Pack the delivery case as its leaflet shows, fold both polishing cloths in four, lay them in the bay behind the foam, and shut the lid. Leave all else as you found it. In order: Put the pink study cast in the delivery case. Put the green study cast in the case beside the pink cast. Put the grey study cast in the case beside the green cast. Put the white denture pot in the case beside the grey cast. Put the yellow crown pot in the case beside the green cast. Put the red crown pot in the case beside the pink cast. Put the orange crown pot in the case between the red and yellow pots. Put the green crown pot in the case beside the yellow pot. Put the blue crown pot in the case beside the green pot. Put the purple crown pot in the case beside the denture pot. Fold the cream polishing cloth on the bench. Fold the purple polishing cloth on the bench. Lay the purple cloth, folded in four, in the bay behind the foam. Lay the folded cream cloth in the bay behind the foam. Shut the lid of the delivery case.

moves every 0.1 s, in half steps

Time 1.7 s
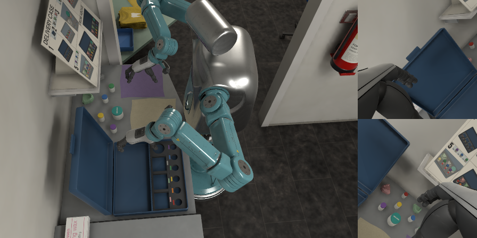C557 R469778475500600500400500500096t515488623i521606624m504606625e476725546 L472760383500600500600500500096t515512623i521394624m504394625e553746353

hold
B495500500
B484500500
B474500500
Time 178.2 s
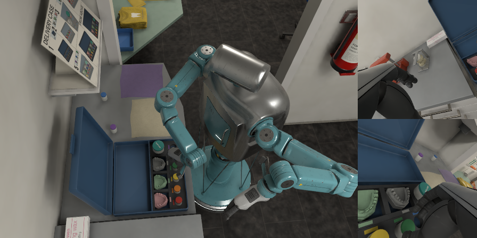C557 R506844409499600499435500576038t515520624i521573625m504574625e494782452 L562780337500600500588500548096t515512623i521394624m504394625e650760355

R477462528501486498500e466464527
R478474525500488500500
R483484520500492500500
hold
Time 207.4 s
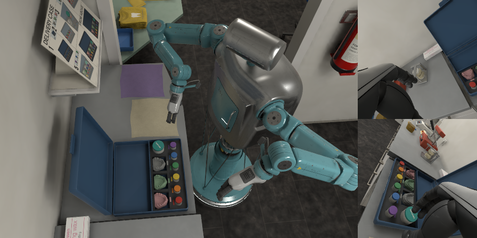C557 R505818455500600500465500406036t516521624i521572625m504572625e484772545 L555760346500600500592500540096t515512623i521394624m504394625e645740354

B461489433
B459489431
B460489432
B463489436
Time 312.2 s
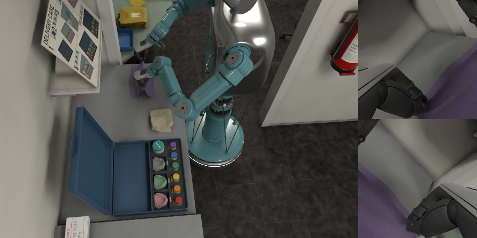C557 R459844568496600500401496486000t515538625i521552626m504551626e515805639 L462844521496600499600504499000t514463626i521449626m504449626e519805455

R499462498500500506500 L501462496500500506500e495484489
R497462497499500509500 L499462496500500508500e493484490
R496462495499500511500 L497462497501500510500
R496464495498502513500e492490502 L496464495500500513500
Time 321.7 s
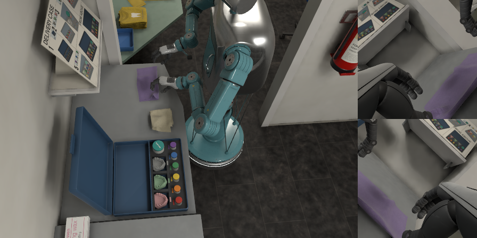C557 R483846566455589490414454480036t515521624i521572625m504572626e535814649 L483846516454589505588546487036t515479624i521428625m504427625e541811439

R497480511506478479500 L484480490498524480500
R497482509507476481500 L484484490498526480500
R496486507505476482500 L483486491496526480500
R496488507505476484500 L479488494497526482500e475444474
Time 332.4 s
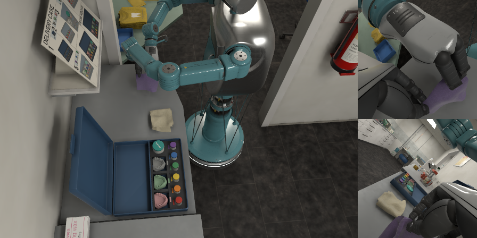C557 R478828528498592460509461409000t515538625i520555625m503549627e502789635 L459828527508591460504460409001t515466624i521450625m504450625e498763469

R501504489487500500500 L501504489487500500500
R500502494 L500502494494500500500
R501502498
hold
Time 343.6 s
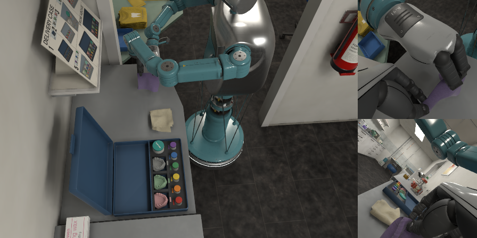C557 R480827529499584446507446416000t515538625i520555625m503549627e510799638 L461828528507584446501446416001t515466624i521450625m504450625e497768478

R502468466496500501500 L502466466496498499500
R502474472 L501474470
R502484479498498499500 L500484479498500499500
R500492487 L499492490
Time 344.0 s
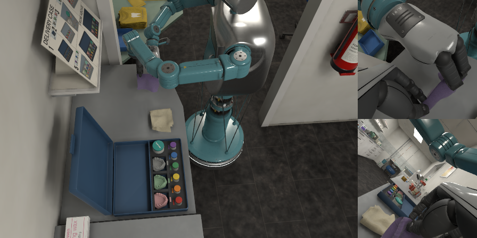C557 R480823523500583444508444417000t515538625i520555625m503549627e507797635 L461823523508583444502444417001t515466624i521450625m504450625e498765473

hold
hold
hold
hold
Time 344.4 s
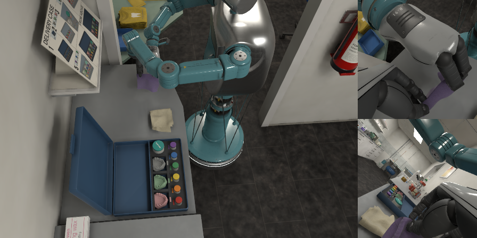C557 R480822523500583444508444417000t515538625i520555625m503549627e506798634 L461822522508583444502444417001t515466624i521450625m504450625e498765473

B500502500
B501507500
B502515500
B503524501
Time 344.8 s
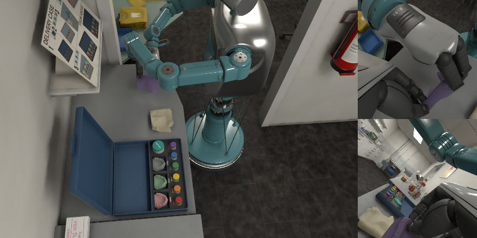C557 R480822519500583444508444418000t515538625i520555625m503549627e506798631 L461822518508583444502444417001t515466624i521450625m504450625e497765470

B504532501
B505539502
B507546502
B508552502
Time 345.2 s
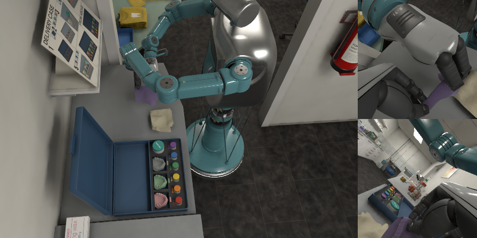C557 R479822500500583444508444418000t515538625i520555625m503549627e505798614 L460822499508583444502444417001t515466624i521450625m504450625e497765453

B508557501
B508562502
B508565502
B509567502
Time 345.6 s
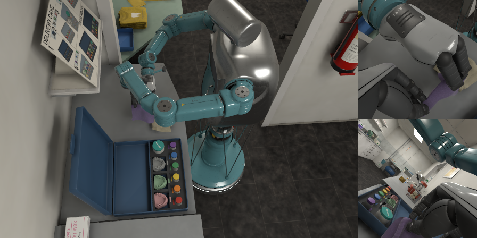C557 R477822471500583444509444417000t515538625i520555625m503549627e502798586 L458823470509583444503444417001t515466624i521450625m504450625e495765425

B509568502
L500500500 B509569503
B509568503
B509566502
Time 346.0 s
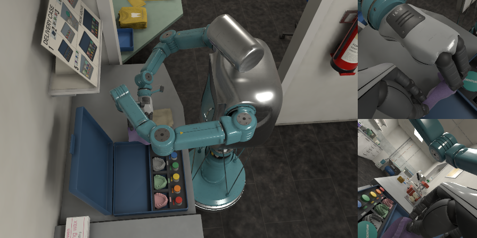C557 R476822444501583444509444418000t515538625i520555625m504549627e499798555 L456823443509583444503444417001t515466624i521450625m504450625e494765394

B509564502
B509560502
B508555502
B507549501
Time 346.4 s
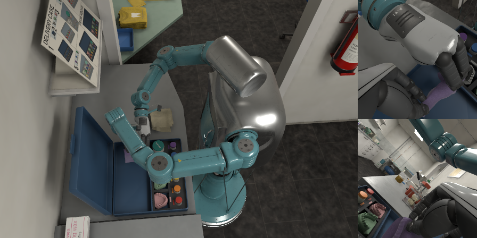C557 R474823413501583444510444418000t515538625i520555625m503549627e497798528 L454823412509583445504444417001t515466624i521450625m504450625e492765367

B506543501
B505536501
B503529501
B502521501
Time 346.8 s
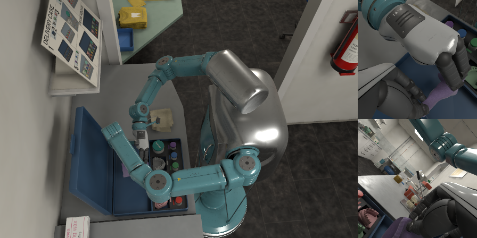C557 R473823399501583444510444418000t515538625i520555625m504549627e496798511 L454823398510583445504444417001t515466624i521450625m504450625e492765350

B502513501
hold
hold
hold
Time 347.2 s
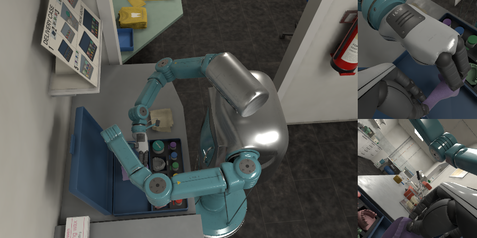C557 R473822396501583444510444418000t515538625i520555625m504549627e496798508 L454823395510583445504444417001t515466624i521450625m504450625e492765346

hold
hold
hold
hold
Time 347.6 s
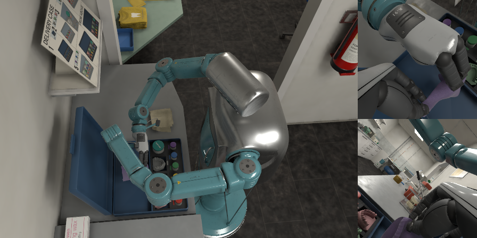C557 R473822396501583444510444418000t515538625i520555625m504549627e496798508 L454823395510583445504444417001t515466624i521450625m504450625e492765346

hold
hold
hold
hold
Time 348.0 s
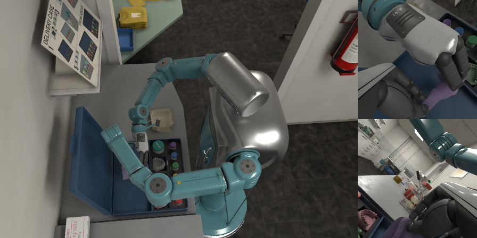C557 R473822396501583444510444418000t515538625i520555625m504549627e496798508 L454823395510583445504444417001t515466624i521450625m504450625e492765346

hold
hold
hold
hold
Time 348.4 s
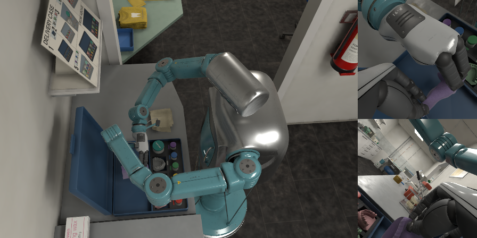C557 R473822396501583444510444418000t515538625i520555625m504549627e496798508 L454823395510583445504444417001t515466624i521450625m504450625e492765346

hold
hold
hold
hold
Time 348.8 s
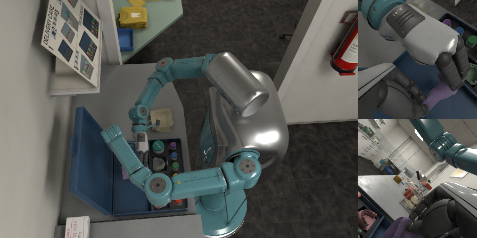C557 R473822396501583444510444418000t515538625i520555625m504549627e496798508 L454823395510583445504444417001t515466624i521450625m504450625e492765346

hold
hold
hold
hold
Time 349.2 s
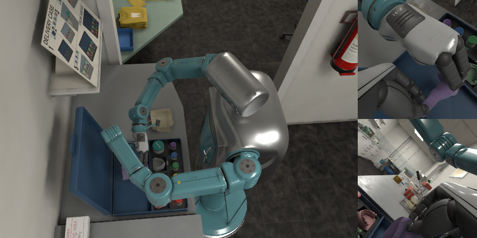C557 R473822396501583444510444418000t515538625i520555625m504549627e496798508 L454823395510583445504444417001t515466624i521450625m504450625e492765346

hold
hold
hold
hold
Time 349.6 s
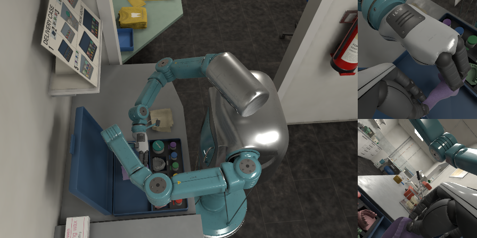C557 R473822396501583444510444418000t515538625i520555625m504549627e496798508 L454823395510583445504444417001t515466624i521450625m504450625e492765346

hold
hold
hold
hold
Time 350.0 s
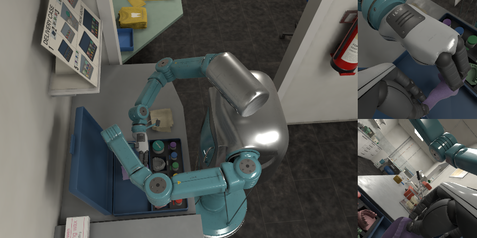C557 R473822396501583444510444418000t515538625i520555625m504549627e496798508 L454823395510583445504444417001t515466624i521450625m504450625e492765346

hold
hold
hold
R500500492 L499500490
R500500479 L500500479
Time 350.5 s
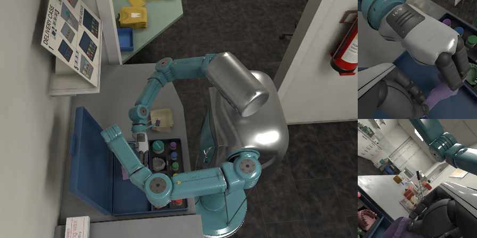C557 R473822396501583444510444418000t515538625i520555625m504549627e495798507 L454823394510583444504444417001t515466624i521450625m504450625e492765346

R499500469 L499500469
R499500461498500501500 L499500463
R498500459 L498500459498500501500
R498502459 L498500459
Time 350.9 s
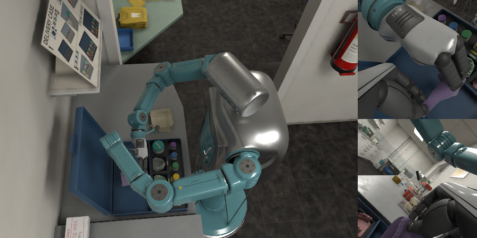C557 R472823388501582443511444418000t515538625i520555625m504549627e493798500 L453823387509582444504444417001t515466624i521450625m504450625e493765340

R498500459 L498500459498500499500
R500500458498500501500 L500500458
R498500459 L500500458
R499502461 L498500459498500501500
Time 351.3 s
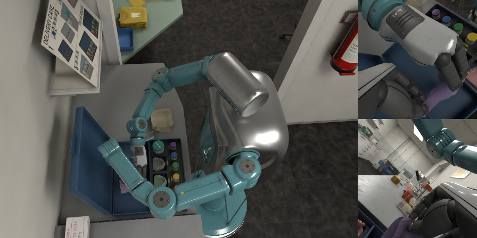C557 R472823379501582443511443419000t515538625i520555625m504549627e492799492 L453823378510582443504443418001t515466624i521450625m504450625e495766334

R499502461498500501500e493496464 L498502459
R499502461 L498502459498500499500
R498500459498502499500 L498502459498500499500
R498502459498502499500 L498502459496500501500
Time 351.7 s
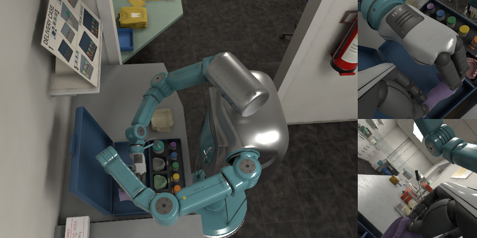C557 R471823371501581442510442419000t515538625i520555625m504549627e491799484 L453823369510581442504442419001t515466624i521450625m504450625e497766329

R498504459496500501500 L498504459496500501500e510492478
R499506461496500501500 L497506461496500499500
R497514470496500499500 L495514470496500499500
R496524480494500500500 L494524481494500500500
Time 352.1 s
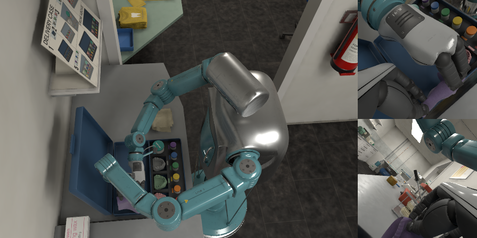C557 R471824362502580440510440421000t515538625i520555625m504549627e492801476 L452825361510579440504439421001t515466624i521450625m504450625e499765325

R497532497494500500500 L496532495
R497534509 L499534509498500499500
R498530513 L500530513498500499500
R499522511 L499522511
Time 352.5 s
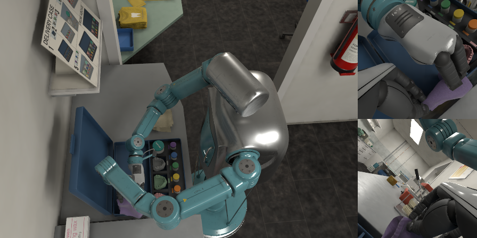C557 R470831363502578437510437423000t515538625i520555625m504549627e496807475 L451831361510577438504437422001t515466624i521450625m504450625e498768328

hold
L501502502
R500500500
L500500500
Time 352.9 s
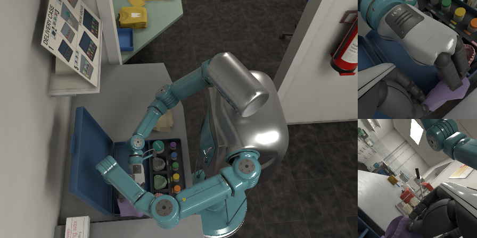C557 R470832364502578437510438423000t515538625i520555625m504549627e497807475 L451832362510577437504437423001t515466624i521450625m504450625e498769328

hold
hold
hold
hold
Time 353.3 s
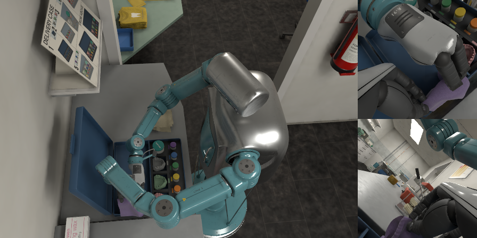C557 R470832364502578437510438423000t515538625i520555625m504549627e497807475 L451832362510577438504437422001t515466624i521450625m504450625e498769328

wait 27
R500504506 L500502506
R498506513498500501500 L498506513
R498510520 L498510520
R498512521 L499514523
